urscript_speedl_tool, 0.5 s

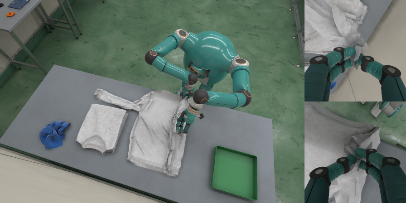R 268 1151 659, 0 100 0, 99 0 13, 0, tips 0 -6 143, 12 7 146, -12 8 146. L 157 880 295, -30 87 -39, 13 -37 -92, 0, tips 0 6 143, 12 -7 145, -12 -7 145. Base. Camera 1218, 1 88 47, 100 -1 0

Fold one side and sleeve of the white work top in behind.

speedl(in_tool([0.022, -0.019, 0.046, 0.00, -0.01, -0.03]), a=5) # right
rq_move(255) # right
set_thumb([0.000, 0.000, 0.000]) # right
set_index([0.000, 0.000, 0.000]) # right
set_middle([0.000, 0.000, 0.000]) # right
speedl(in_tool([-0.119, -0.041, 0.090, 0.01, -0.09, -0.35]), a=5) # left
rq_move(255) # left
set_thumb([0.000, 0.000, 0.000]) # left
set_index([0.000, 0.000, 0.000]) # left
set_middle([0.000, 0.000, 0.000]) # left
set_base([0.000, 0.000, 0.000])
